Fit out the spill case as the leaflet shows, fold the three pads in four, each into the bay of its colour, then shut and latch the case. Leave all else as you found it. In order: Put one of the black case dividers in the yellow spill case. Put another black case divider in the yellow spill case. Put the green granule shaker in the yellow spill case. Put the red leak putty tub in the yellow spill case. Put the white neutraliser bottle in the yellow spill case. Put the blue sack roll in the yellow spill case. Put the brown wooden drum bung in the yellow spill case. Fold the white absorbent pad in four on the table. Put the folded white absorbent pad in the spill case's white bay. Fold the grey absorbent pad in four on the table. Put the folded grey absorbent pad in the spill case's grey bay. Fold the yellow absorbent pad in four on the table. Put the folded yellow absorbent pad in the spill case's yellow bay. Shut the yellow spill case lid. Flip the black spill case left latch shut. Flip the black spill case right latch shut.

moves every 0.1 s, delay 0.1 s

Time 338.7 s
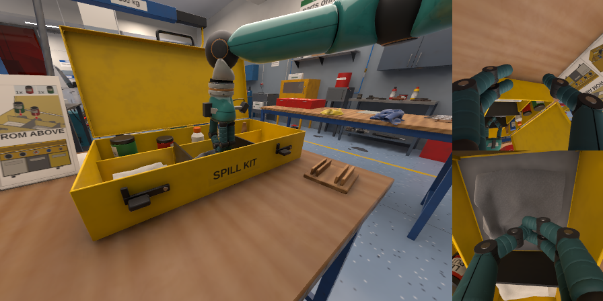C522 R496541346496600507556509418000t500497644i512501645m488503646e570472324 L408512264498591542416475548040t500529646i512472647m488472646e393431171 E465522

R491503506503500502500t500503499i500499500m500497499
R484506511505500503500e490501501
R478508515506500505500
R477508517507500505500t500501499i500500499m500498499
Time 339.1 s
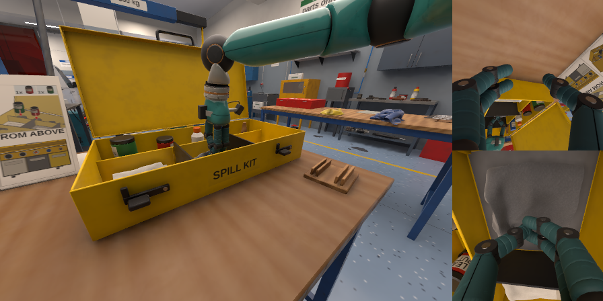C522 R490543350492599513556515418000t500497645i512502646m488503647e567472324 L408512264498591542416476548040t500529646i512472647m488472646e393431171 E465522

R479510516507500505500t500500499i500501500m500499499
R484511513505500504500t500501499i500499500m500498499
R492511508t500513494i500490496m500489495
R496511505t500515494
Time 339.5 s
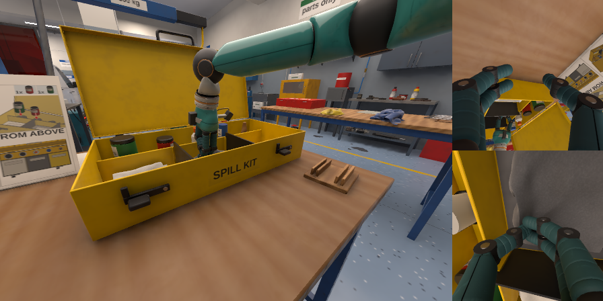C522 R482546356486597520555525420000t500497644i512502645m488503646e561476324 L408512264498591542416475548040t500529646i512472647m488472646e393431171 E465522

R497511504
R498507504
R501501505
R505493504
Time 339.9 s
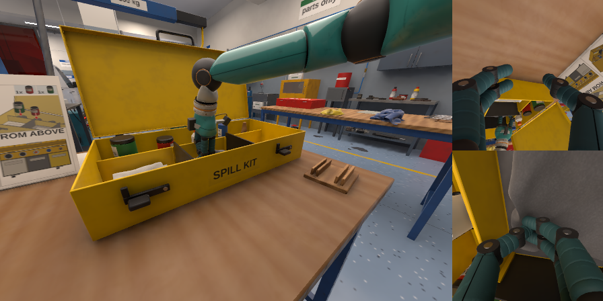C522 R481550358486597521555525420000t500499645i512501646m488503646e559479324 L408512264498591542416475548040t500529646i512472647m488472646e393431171 E465522

R508486502
R511487503
R515493507m500489495
R515501509500500500500
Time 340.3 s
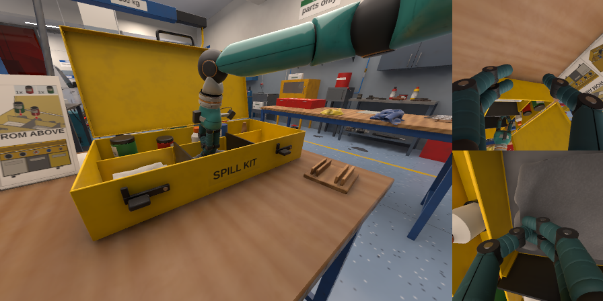C522 R485546360486597521554525420000t500499645i512501646m488503646e562476324 L408512264498591542416475548040t500529646i512472647m488472646e393431171 E465522

R512506509
R507509506
R502510504
R499507502
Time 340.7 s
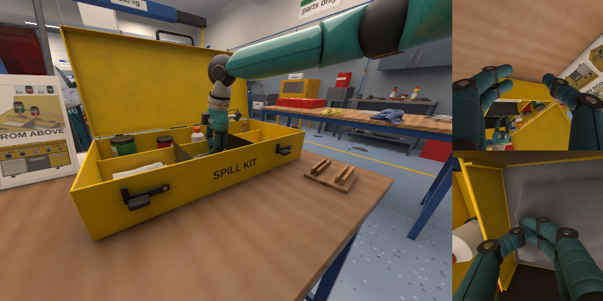C522 R490548364486597521554525420000t500499645i512501646m488503647e566477324 L408512264498591542416476548040t500529646i512472647m488472646e393431171 E465522

R499500500
R500491498
R502481496
R505474494
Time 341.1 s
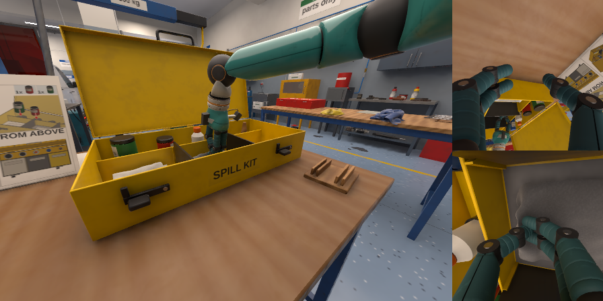C522 R489547363486597521554525420000t500499645i512501646m488503647e566477324 L408512264498591542416476548040t500529646i512472647m488472646e393431171 E465522

R507471492499501499500e509481499
R510469489498502498500
R512466485497502498500
R514465484496503498500t500495501i500503501m500501500
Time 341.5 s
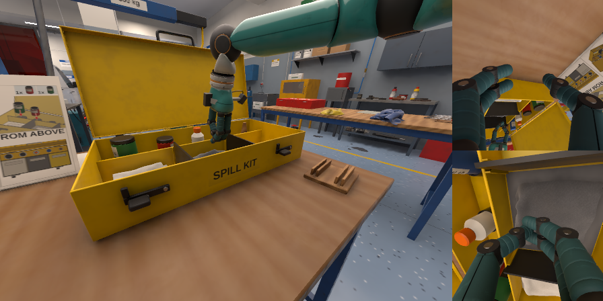C522 R493533359488597520553523419000t500499645i512501646m488503647e570470324 L408512264498591542416475548040t500529646i512472647m488472646e393431171 E465522

R515464485496503498500
R513465486496503497500m500501500
R511467486496503497500t500499500
R509472489497502498500t500501499i500500499m500498499
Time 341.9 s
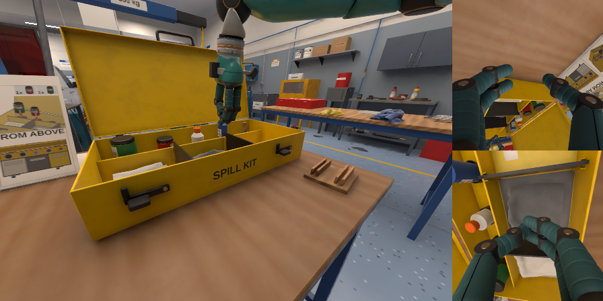C522 R499518352492599515550517415000t500496645i512502646m488504647e576462322 L408512264498591542416476548040t500529646i512472647m488472646e393431172 E465522

R507480493498501499500t500502499i500499499
R505488496498501499500t500503498i500498499m500496498
Rt500505498i500497499m500495498
Ri500496499
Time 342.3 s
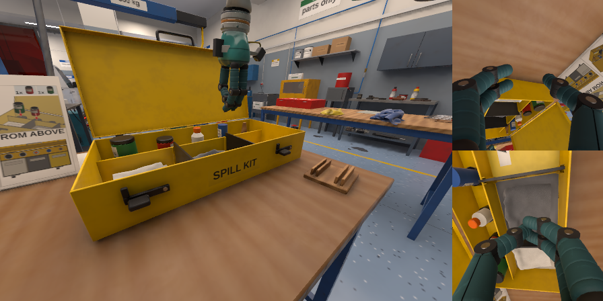C522 R502510349493599512549514414000t500497644i512502645m488503646e578458321 L408512264498591542416476548040t500529646i512472647m488472646e393431172 E465522

Rt500505498m500495498
Rt500503499i500498500m500497499
Rt500501499i500500499m500498499
Rt500501500i500501500m500499500
Ri500500499m500499499
Rt500503498i500498499m500497498
Rt500501499i500499500m500498499
Rt500503498i500497499m500496498
Rt500506497i500496498m500494497
Rt500505498m500495498
Rt500506497i500496498m500495498
hold
Rt500505498i500497499
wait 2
Rt500503499i500497499m500496499
Ri500498499m500497499
Rt500502499i500499499m500498499
Rt500501500i500500499m500499499
Rt500501499i500499500m500498499
Rt500503498i500498499m500496498 B500502500
Ri500497499 B500504499
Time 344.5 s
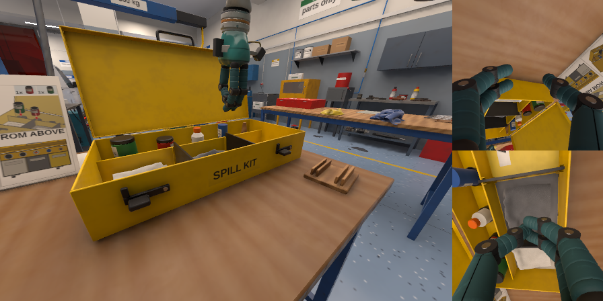C522 R502510349494599512549514414000t500497645i512503646m488504646e577458321 L408512264498591542416476548040t500529646i512472647m488472646e393431172 E465522

Rt500504498i500497499m500495498 B499506498
Rt500506497i500496498 B499508498
Rt500505498m500495498 B499510498
B499513497
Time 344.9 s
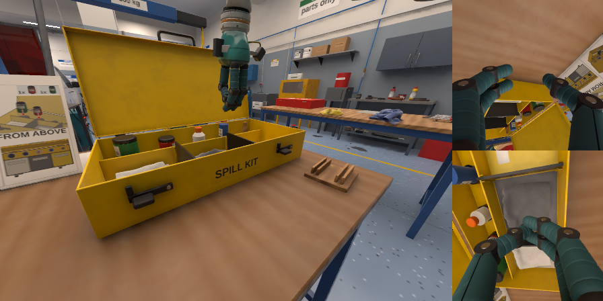C522 R502510349493599512549514414000t500497644i512502646m488503646e577458321 L408512264498591542416476548040t500529646i512472647m488472646e393431171 E465522

Ri500497499 B499515496
Rt500504498m500496498 B499516495
Rt500503498i500498499 B499518495
Rm500497499 B498521495
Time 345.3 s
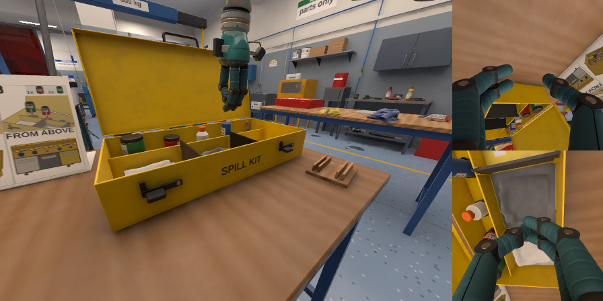C522 R502510349494599512549514414000t500498644i512502646m488503646e578458321 L408512264498591542416476548040t500529646i512472647m488472646e393431172 E465522

Rt500504498i500497499m500496498 B498522495
Rt500506497i500496498m500495497 B498524494
B498526493
Rm500495498 B498527493
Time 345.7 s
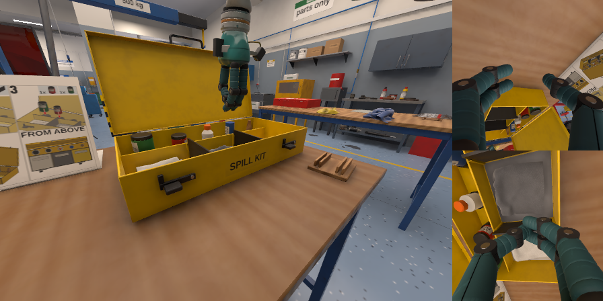C522 R502510349493599512549514414000t500497644i512502646m488503646e577458320 L408512264498591542416475548040t500529646i512472647m488472646e392431171 E465522

Rt500507497i500495498m500494498 B498529493
B498531493
Rt500506498i500496499m500495498 B498532492
Rt500503499i500498499m500497499 B498533491
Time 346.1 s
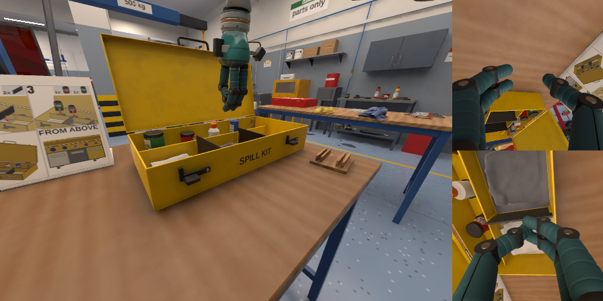C522 R502510349493599512549514414000t500498644i512502646m488503646e577458321 L408512264498591542416475548040t500529646i512472647m488472646e393431171 E465522

Rt500501499i500499499m500498499 B497534491
Rt500499500i500501500m500499500 B497535491
Rt500502499i500499500m500498499 B497536491
Rt500505498i500497499m500496498 B497537491
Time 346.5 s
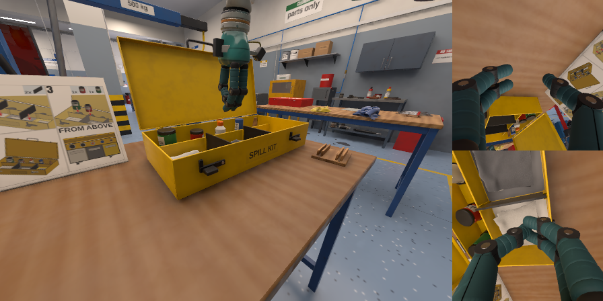C522 R502510349493599512549514414000t500497645i512502646m488503647e577458321 L408512264498591542416476548040t500529646i512472647m488472646e393431171 E465522

Rt500504498 B497538491
Rt500502499i500498499m500497499 B498538490
Rt500502499 B498539490
R500500500t500503499 B497539490
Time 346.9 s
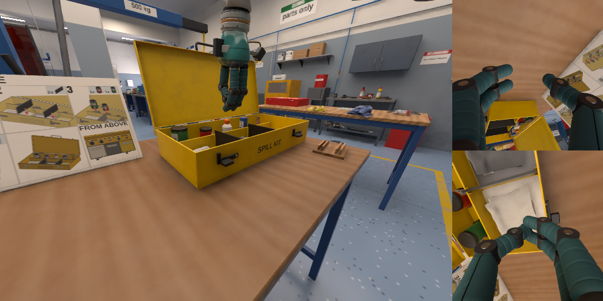C522 R502510349493599512549514414000t500497644i512502646m488503646e577458321 L408512264498591542416475548040t500529646i512472647m488472646e393431172 E465522

B497540490
Rt500502499 B497540490
Ri500499500m500498499 B497540490
Rt500501500 B497539490
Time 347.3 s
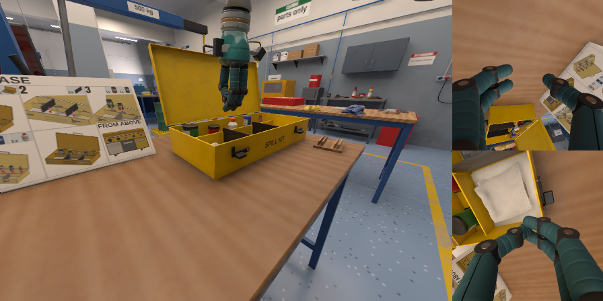C522 R502510349493599512549514414000t500497645i512502646m488503647e577458321 L408512264498591542416475548040t500529646i512472647m488472646e393431172 E465522

Rt500502499i500499499 B497539490
Rt500501499i500499499 B497539490
Rt500501500i500500499m500499499 B497539490
Rt500503499i500498499m500497498 B497538490
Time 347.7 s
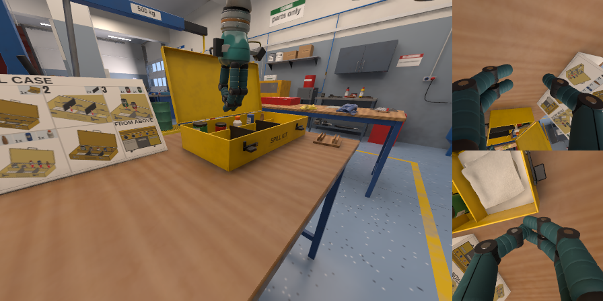C522 R502510349493599512549514414000t500497645i512502646m488503647e577458321 L408512264498591542416475548040t500529646i512472647m488472646e393431171 E465522

Rt500505498i500497499m500496498 B497537491
Rt500504498 B498536491
Rt500503498i500497499m500497498 B498536491
Rt500502499i500498499m500497499 B497535491
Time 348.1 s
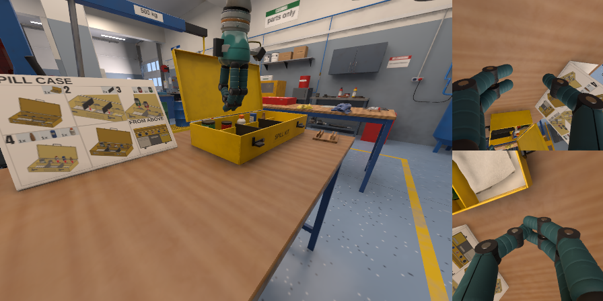C522 R502510349493599512549514414000t500498644i512502646m488503646e577458321 L408512264498591542416475548040t500529646i512472647m488472646e393431172 E465522

Rt500503499i500497499m500496499 B497533492
Rt500504498i500496498m500495498 B498532492
Rt500503499i500498499m500497499 B498531492
Rt500502499m500498499 B498529492
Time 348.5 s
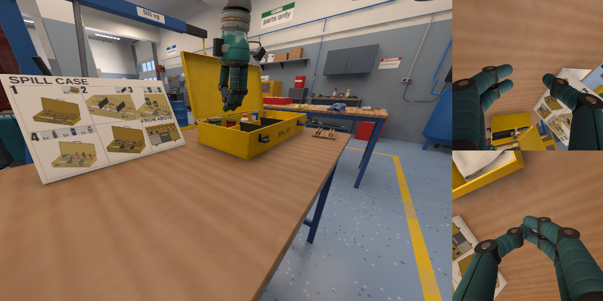C522 R502510349494599512549514414000t500497645i512502646m488503647e577458320 L408512264498591542416476548040t500529646i512472647m488472646e391431171 E465522

B498528493
B498526494
B498524494
B498523494
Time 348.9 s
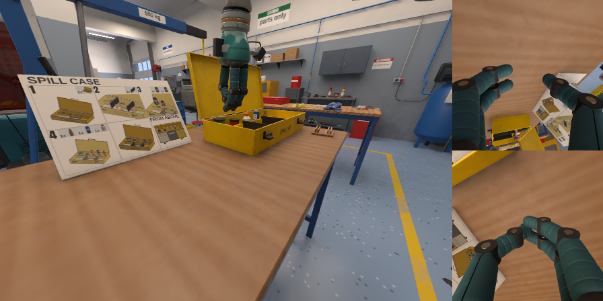C522 R502510349494599512549514414000t500497645i512502646m488503647e578458321 L408512264498591542416476548040t500529646i512472647m488472646e393431172 E465522

Rm500497498 B498521495
B498519495
R500500500t500503498 B499517496
Rt500504498i500497499m500496498 B499515496
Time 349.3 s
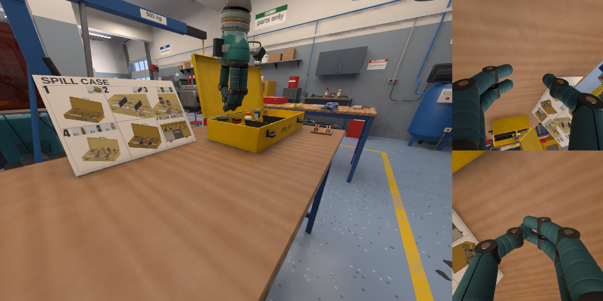C522 R502510349494599512549514414000t500497645i512502646m488503646e578458321 L408512264498591542416476548040t500529646i512472647m488472646e393431172 E465522

Rt500505498i500496498m500495498 B499513497
Rt500506498 B499511497
Rt500505498 B499508498
Rt500503499i500498499m500497499 B500506498
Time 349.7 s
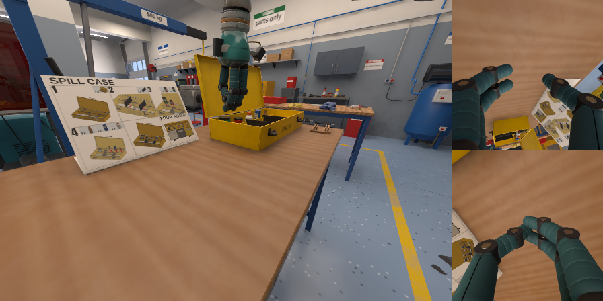C522 R502510349494599512549514414000t500498644i512502646m488503646e578458321 L408512264498591542416476548040t500529646i512472647m488472646e393431172 E465522

Rt500501499 B500504499
Ri500498499m500497499 B500502499
hold
Rt500504498i500497499m500496498
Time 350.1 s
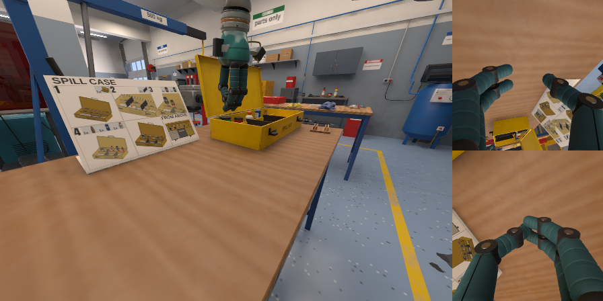C522 R502510349494599512549514414000t500497645i512503646m488503646e578458321 L408512264498591542416476548040t500529646i512472647m488472646e393431172 E465522

Rt500505498i500496499
Rm500496498
Rt500504498i500497498
Rt500502499i500499499m500498499
hold
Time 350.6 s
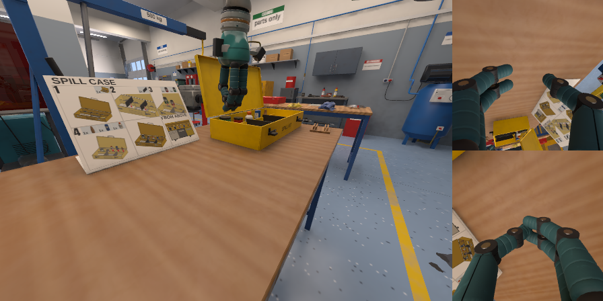C522 R502510349494599512549514414000t500497644i512502646m488503646e577458321 L408512264498591542416476548040t500529646i512472647m488472646e393431171 E465522

Rt500504498i500497498m500496498
hold
Ri500496499
Rt500505497i500495498m500495497
Rm500495498 E513497
Rt500505498i500496498 E538493
Rt500507497i500495498m500494498 E572487
Rt500506497 E604482
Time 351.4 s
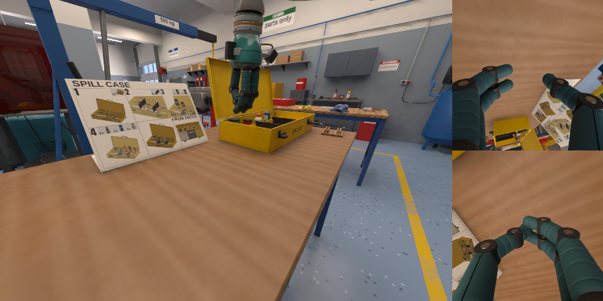C521 R513510348495599512541514410000t500497644i512502646m488503646e586458314 L411512272501591542420476555040t500529646i512472647m488472646e388431181 E470521

Rt500504498i500497498m500496498 E626478
Rt500503499i500498499m500497499 E636476
Ri500497499 E631477
Rt500504498m500496498 E613480
